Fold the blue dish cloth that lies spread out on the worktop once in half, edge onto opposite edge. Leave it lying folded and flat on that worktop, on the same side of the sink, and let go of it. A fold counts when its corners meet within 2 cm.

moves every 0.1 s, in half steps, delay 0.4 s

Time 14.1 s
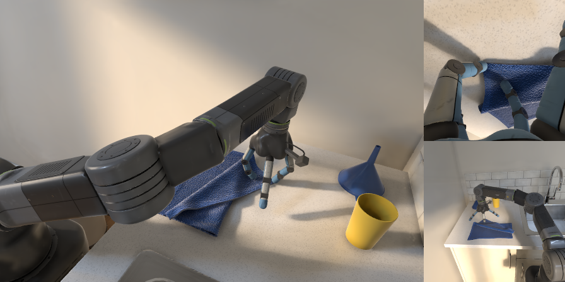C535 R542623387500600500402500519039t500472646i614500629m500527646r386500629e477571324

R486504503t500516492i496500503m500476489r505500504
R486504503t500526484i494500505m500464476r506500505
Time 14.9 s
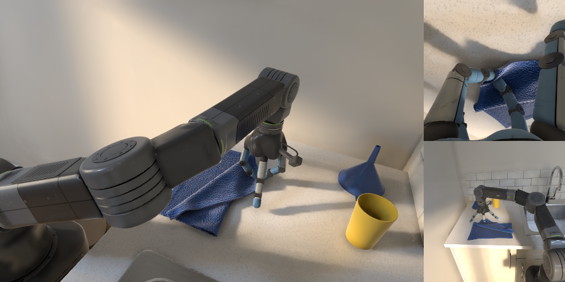C535 R538624388500600500402500520002t500490640i604500638m500508638r391500634e476570322

R500498500500502500500t500522486i503500498m500472479r507500504
R499488502500512500500t500523485m500471478r507500504
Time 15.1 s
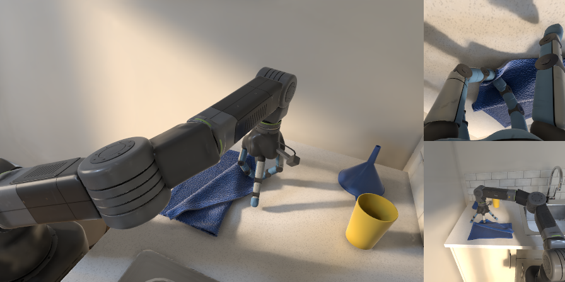C535 R537624388500600500402500519002t500490641i600500641m500507639r395500637e476570321

R497478503500524500500t500524484m500470476r507500503
R487464510500532500500t500524483m500469475r505500502
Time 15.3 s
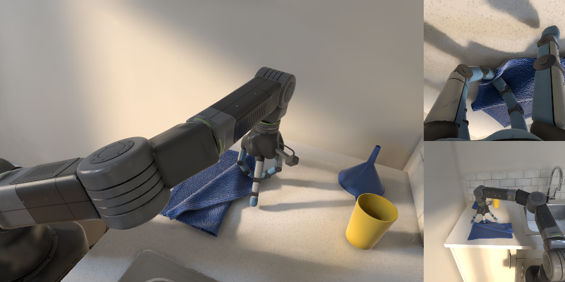C535 R537624388500600500402500520001t500489642i597500642m500507639r400500640e476570321

R477454519500536500500t500524482m500468473r504500502
R461448536500536500500
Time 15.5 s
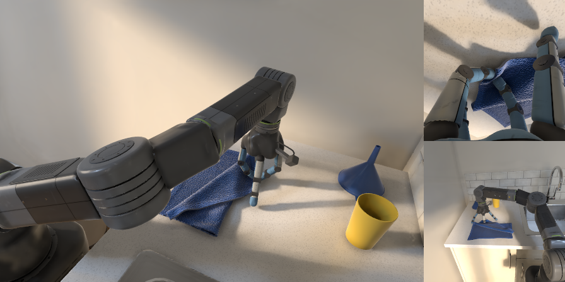C535 R537624388500600500402500520001t500490643i597500643m500507641r403500642e476570321

R448448547500536500500
R432454563500536500500
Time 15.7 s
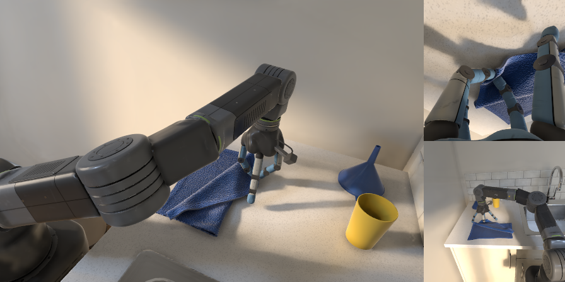C535 R536622388500600500404500528001t500491644i597500643m500508642r408500644e475569321

R427464565500534500500
R445480548500524500500
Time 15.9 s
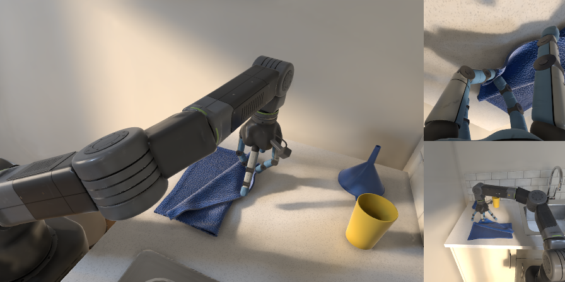C535 R534617390500600500408500539001t500491643i597500642m501508642r409500645e475566322

hold
hold
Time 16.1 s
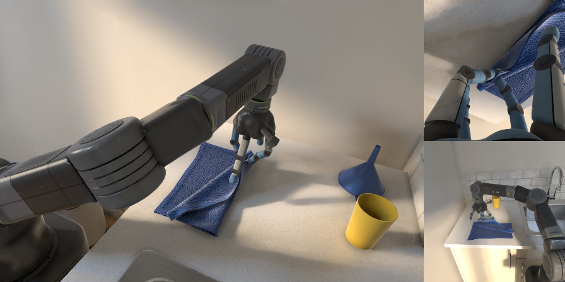C535 R529613395500600500413500549001t500491643i597500642m501508642r410500645e473563324

R500500500501500503500
R500500500
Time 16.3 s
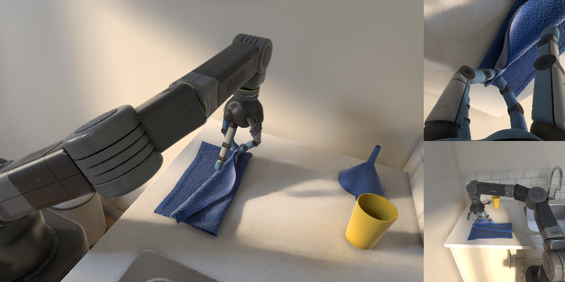C535 R523610401501600500418501558001t500491643i597500642m501508642r410500645e472560326

hold
R496500505500502500500
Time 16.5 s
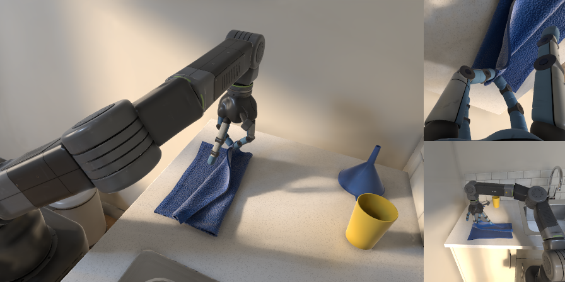C535 R521609402501600499420501560001t500491643i597500642m501508642r410500645e471559327

R474500526500512500500
R449504550501522498500
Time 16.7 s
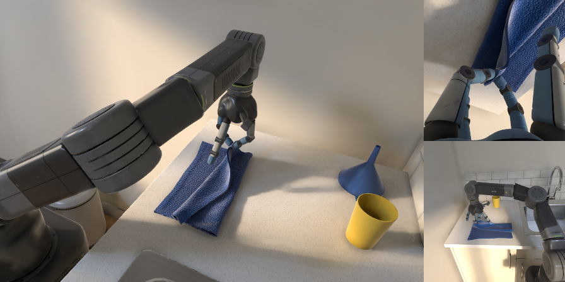C535 R521609402500600500420500560001t500491643i597500642m501508642r410500645e471559327

R434512565500532500500
R434522564500534500500
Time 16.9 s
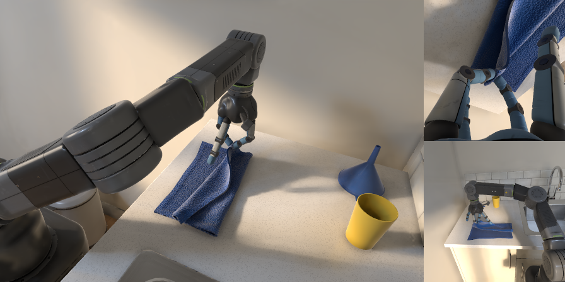C535 R521609402500600500420500560001t500491643i597500642m501508642r410500645e472559327

R445532553500536500500
R459538541500534500500
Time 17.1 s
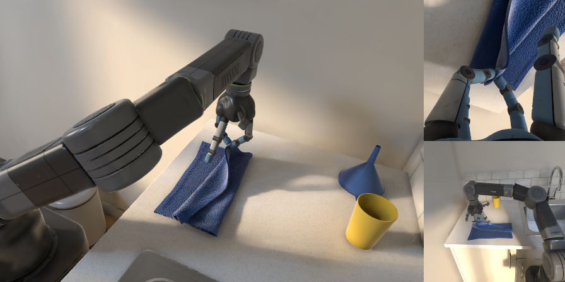C535 R519609405500600500422500563001t500491643i597500642m502508642r410500645e471559327

R474542526500536500500
R484538517500532500500i504500497m498468474
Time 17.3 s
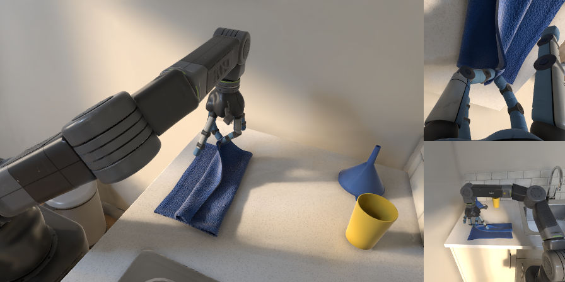C535 R512610411500600500429500570001t500491643i597500642m502508642r410500645e471557329

R493524506500522500500t500515489m497477483r493500497
Rt500499499i512500492m497498498r483500490
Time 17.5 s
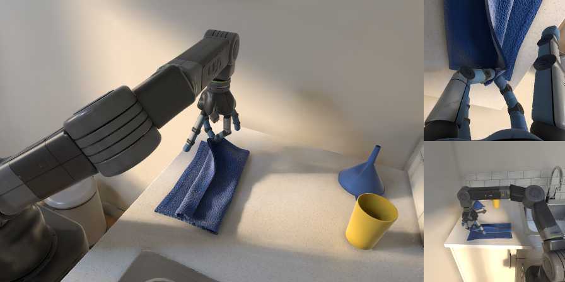C535 R508613415500600500437500578001t500491643i597500642m502508642r410500645e470556332

Rt500487503i518500486m497514504r482500489
Rt500485503m497518505r486500491
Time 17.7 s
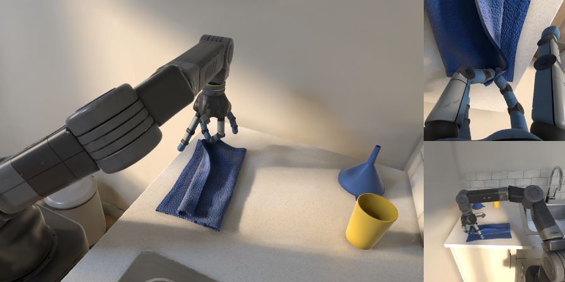C535 R506617418500600500446501584001t500491643i597500642m503508642r410500645e471556333

Rt500486503i511500491m498519505r488500491
Rt500495501i507500494m500509502
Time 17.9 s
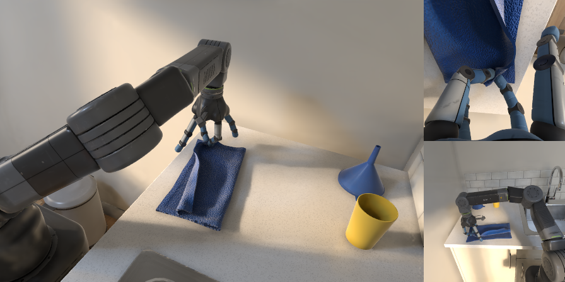C535 R505619418500600499452501587001t500490643i597500642m503507642r407500644e471556334

Ri504500496m500502500
Ri501500499m500499500
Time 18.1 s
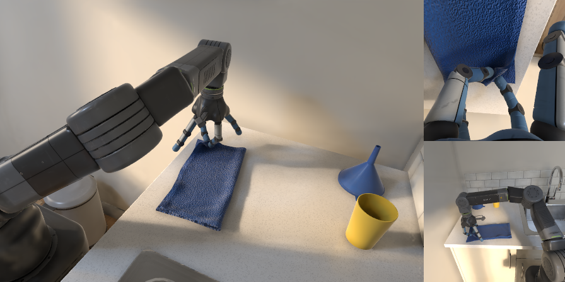C535 R505619418500600500452501588013t500484645i607500636m501513643r395500637e471556334

R499490502t500501500
R498478506m500499500
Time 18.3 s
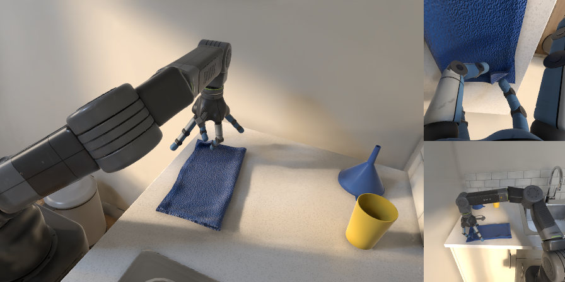C535 R505619418500600500452500588034t500475647i612500632m500524647r388500632e471556334

R496460509
R494448510
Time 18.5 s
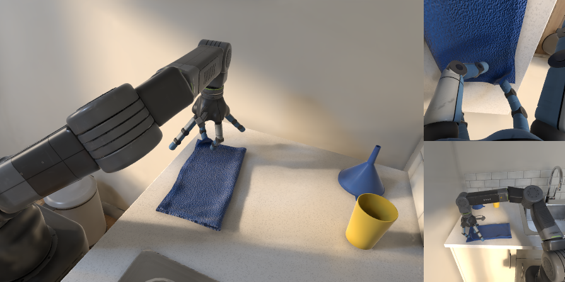C535 R505619418500600500452500588034t500475647i614500629m500525647r386500630e471556334

R494448510
R494458510
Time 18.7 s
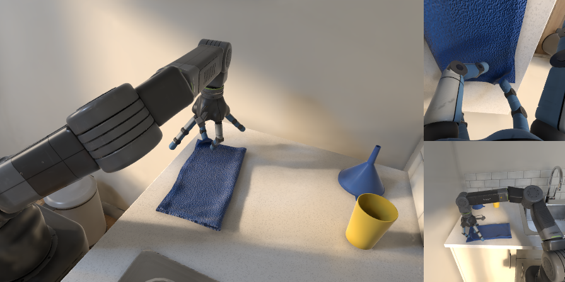C535 R505618418500600500452500588033t500476647i614500629m500525647r386500629e471556334

R497476507
R498488504500502500500
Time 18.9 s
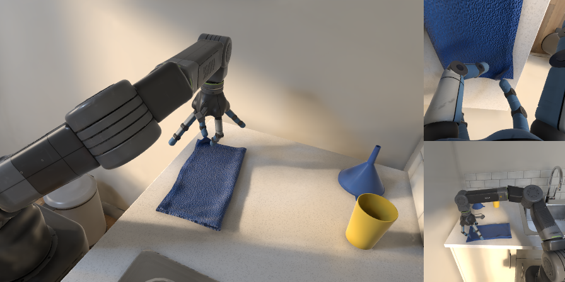C535 R505615419500600500452500588033t500476647i614500629m500524647r386500629e470555335

hold
hold
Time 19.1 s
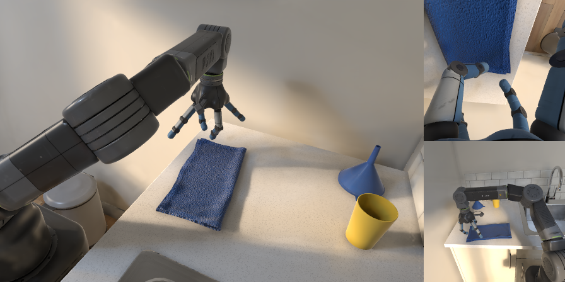C535 R504610420500600500452500588032t500476647i614500629m500524647r386500629e469554336

hold
R499526502
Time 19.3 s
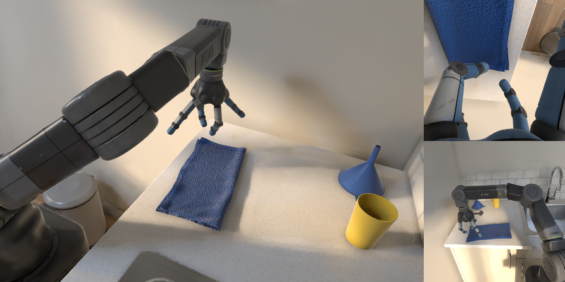C535 R504608421500600500452500588032t500476647i614500629m500524647r386500629e469553337

R498552504
R498570504
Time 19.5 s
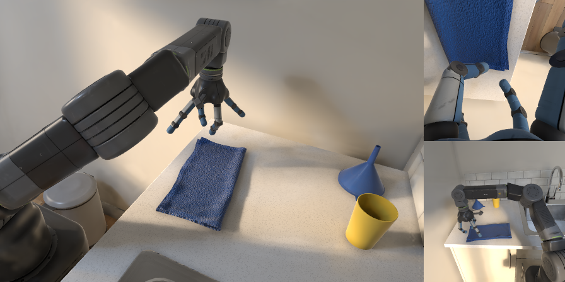C535 R504608421500600500453500588032t500476647i614500629m500524647r386500629e469553337

R500566504
R499552502
R499536502
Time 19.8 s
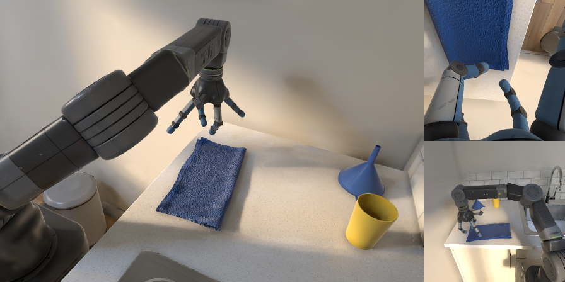C535 R504608421500600500453500588032t500476647i614500629m500524647r386500629e469553337

R499520502
hold
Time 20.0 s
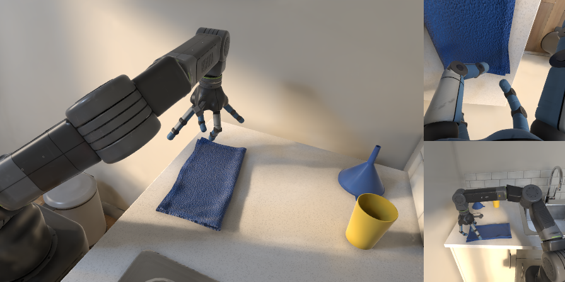C535 R504615421500600500453500588032t500476647i614500629m500524647r386500629e470555337

R500502500
hold
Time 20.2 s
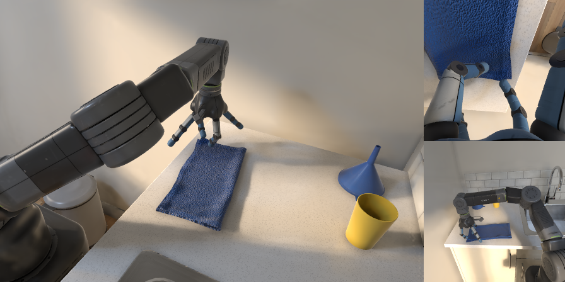C535 R504620422500600500453500588032t500476647i614500629m500524647r386500629e471557336

hold
R500486500
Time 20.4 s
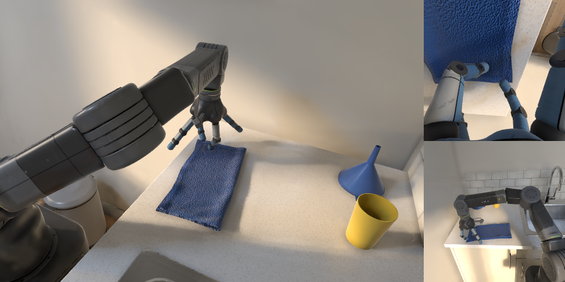C535 R503622422500600500453500588032t500476647i614500629m500524646r386500629e471557336

R499470497500498500500
R496458483500490500500
R491458464500482500500
R485462437500472500500
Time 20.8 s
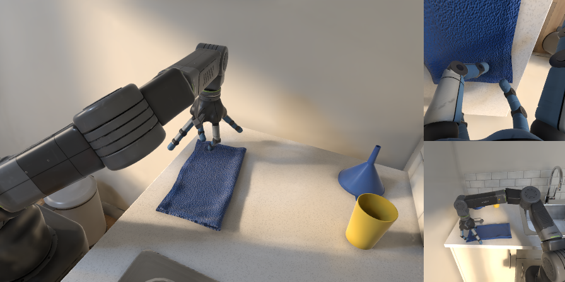C535 R503622422500600500453500588032t500476647i614500629m500524646r386500629e471557336

R480466418500464500500
R478474402500460500500
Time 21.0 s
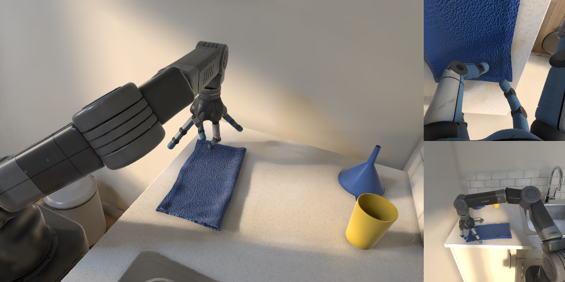C535 R503620422500600500452500588032t500476647i614500629m500524646r386500629e471557336

R476482397499458502500
R474490396499458502500
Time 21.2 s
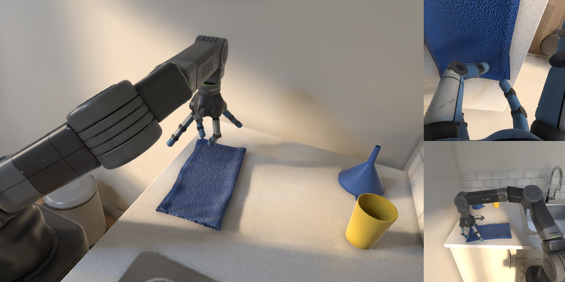C535 R503616419500600500448500586032t500476647i614500629m500524646r386500629e470555334

R472494395499458502500
R472498395500458500500
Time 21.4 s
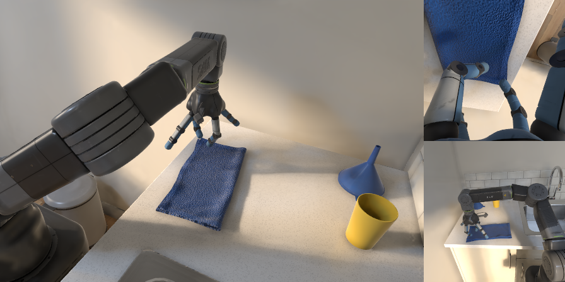C535 R501613413501600500440500580032t500476647i614500629m500524646r386500629e468554327

R475500394499458502500
R474502396499458502500e461534408
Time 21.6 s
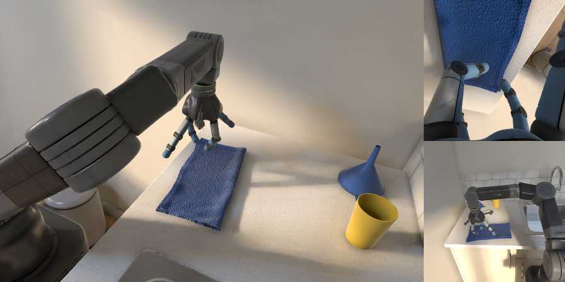C535 R499611403501600500430500571032t500476647i614500629m500524646r386500629e465553318

R474504396499458502500e460542409
R474506396500458500500e455546410
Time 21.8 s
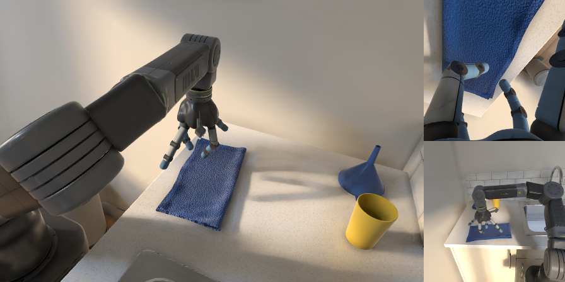C535 R497611394500600500421500562032t500476647i614500629m500524646r386500629e462553310

R476508397500460500500e452546417
R480508413500466500500e456542434
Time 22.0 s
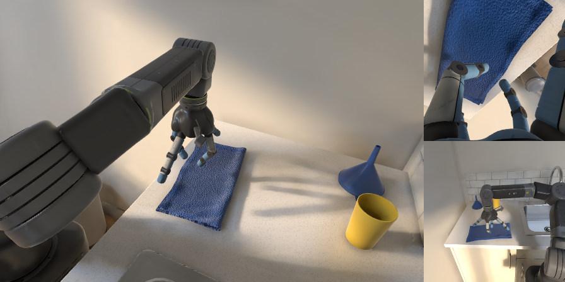C535 R494611385501600500414500551032t500476647i614500629m500524646r386500629e458555301

R484508435497474501500e466532451
R491506464497484501500
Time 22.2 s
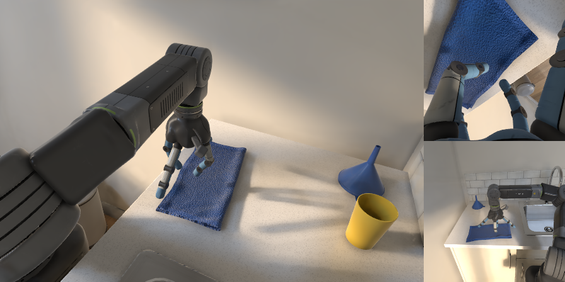C535 R492611376500600500408500539032t500476647i614500629m500524646r386500629e454558293

R496502483
hold
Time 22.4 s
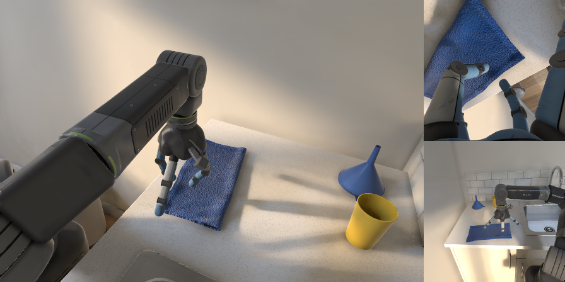C535 R490611366501600501404500527032t500476647i614500629m500524646r386500629e450562285

R500500500500500500500
hold
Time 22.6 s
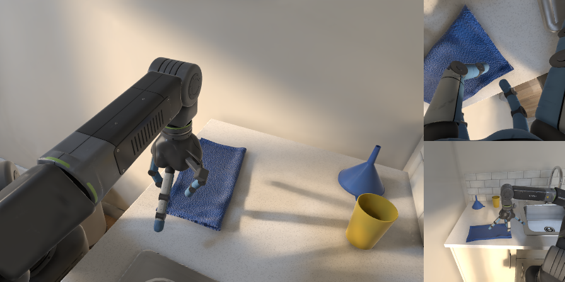C535 R488612360501600501402500518032t500476647i614500629m500524646r386500629e446566280

R500502500
R497516497
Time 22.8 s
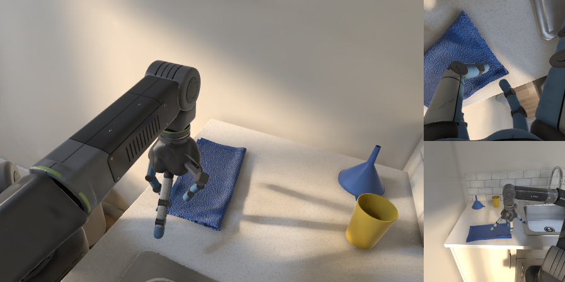C535 R487612358500600500401500515032t500476647i614500629m500524646r386500629e445567278

R495532496e485496494
R496542494e478484495
R498540495e482484497
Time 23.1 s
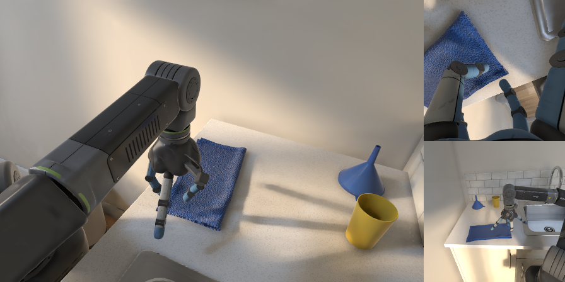C535 R487612357500600500401500515032t500476647i614500629m500524646r386500629e445567278

R499536497
R498528499
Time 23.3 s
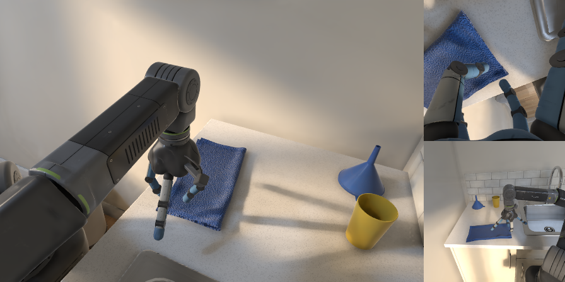C535 R487614357500600500401500515032t500476647i614500629m500524646r386500629e445567278

R500518500
hold
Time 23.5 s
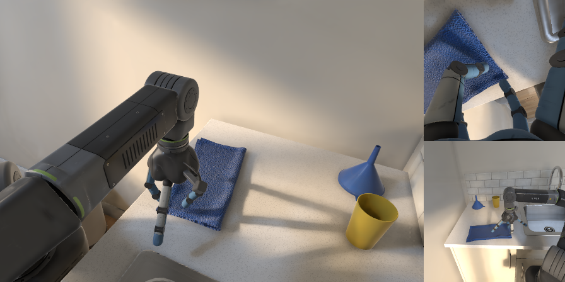C535 R487618357500600500401500515032t500476647i614500629m500524646r386500629e443566278

hold
hold
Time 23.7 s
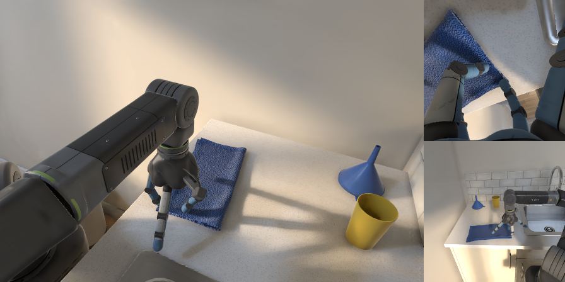C535 R487621357500600500401500515032t500476647i614500629m500524646r386500629e442565277

R500486500
R500470500500502500500t500497500m500503500
